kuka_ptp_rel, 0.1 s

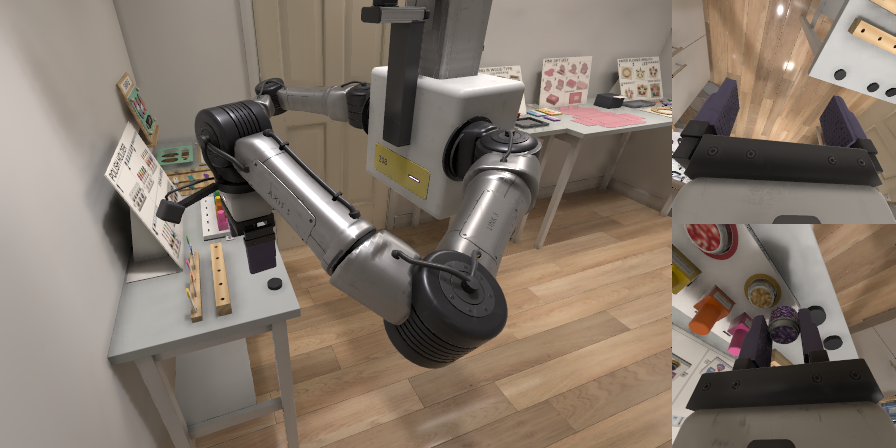R joints 82 71 -99 126 78 -78 -3, 391 -329 79, 0 0 -100, -86 51 0, 33. L joints 82 35 -61 106 90 -115 69, 494 165 285, 0 0 -100, 0 -100 0, 94. Torso joints 374. Base. Camera 590 616 601, -40 -74 -53, -88 47 0

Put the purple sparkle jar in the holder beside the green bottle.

R: PTP_REL {A1 -0.26, A2 2.67, A3 0.36, A4 -1.28, A5 0.56, A6 0.44, A7 -4.00}
R: GRIP(24.8)
